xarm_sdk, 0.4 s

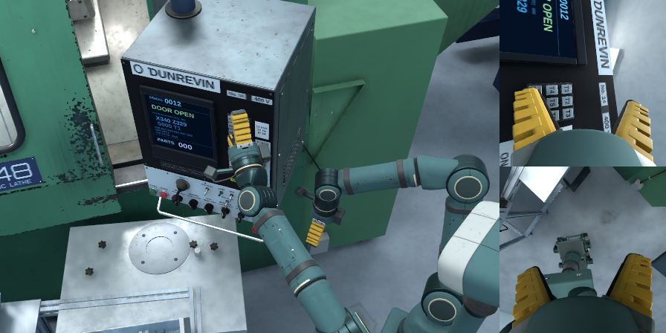R 435 -179 1236, 0 0 -100, 0 -100 0, 87. L 639 -60 1656, 67 -65 37, -27 26 93, 87. Camera 129 736 2546, 34 -58 -74, -87 -50 -1
right.set_servo_cartesian([435.3, -179.2, 1236.3, 180.0, 0.0, 0.0])
right.set_gripper_position(848)
left.set_servo_cartesian([639.3, -60.0, 1655.6, 68.1, -0.2, 46.0])
left.set_gripper_position(848)

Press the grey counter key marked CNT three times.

right.set_servo_cartesian([435.5, -179.8, 1236.2, 180.0, 0.0, 0.0])
left.set_servo_cartesian([637.2, -37.0, 1640.2, 68.6, -0.3, 45.3])
